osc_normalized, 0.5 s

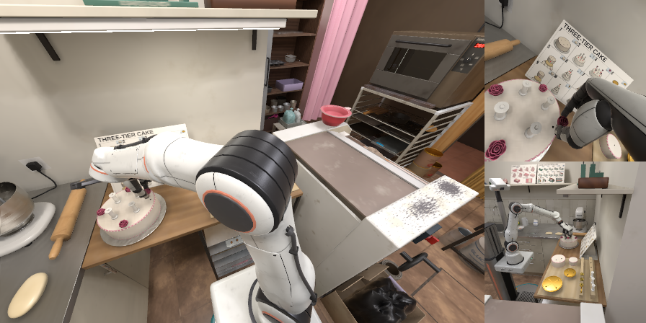R 564 359 1055, 0 0 -100, 100 2 0, 11, tips 22 44 177, 22 88 178, 9 64 88, -15 60 79, -31 59 72. Base. Camera 20 128 1599, 70 -26 -66, -35 -94 0

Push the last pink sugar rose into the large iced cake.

[-0.019, 0.020, -0.048, 0.000, 0.000, 0.000, 1.00, 0.000, 0.000, 0.000, 0.000, 0.000, 0.000, 0.000, 0.000, 0.000, 0.000, 0.000, 0.000, 0.000, 0.000, 0.000, 0.000, 0.000, 0.000]
